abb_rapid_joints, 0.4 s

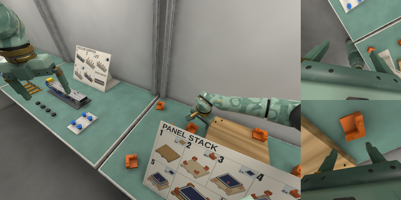R joints 66 59 -87 93 -148 87 -96, 464 -409 63, 13 -24 -96, 92 38 3, 76. L joints 114 36 -101 81 144 -115 82, 522 225 363, 0 0 -100, 0 -100 0, 110. Torso joints 433. Base. Camera 119 -22 618, 72 -20 -66, -26 -96 0
T_ROB_R: MoveAbsJ [65.6,59.2,-87.2,93.2,-147.8,87.1,-95.8], vmax, fine, tool0;
T_ROB_R: g_MoveTo 76.4;
T_ROB_L: MoveAbsJ [113.8,36.4,-100.8,81.1,144.0,-115.1,82.1], vmax, fine, tool0;
T_ROB_L: g_MoveTo 110.0;
Set_torso [433.2];
Set_base [0.0,0.0,0.0];

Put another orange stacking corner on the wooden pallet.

T_ROB_R: MoveAbsJ [67.1,54.9,-89.6,92.3,-151.4,88.9,-97.9], vmax, fine, tool0;
Set_base [0.2,0.2,0.0];
